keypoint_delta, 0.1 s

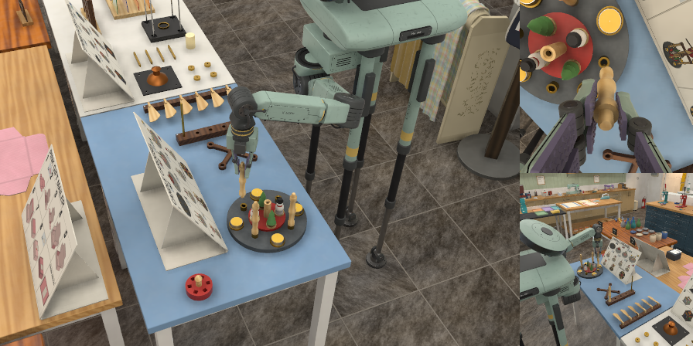R -23 1243 1301, 1 100 0, -99 1 15, 18. Base. Camera 1430, 2 70 72, 100 -2 0

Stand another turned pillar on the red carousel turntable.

R503511494481499502516499496 B500500500
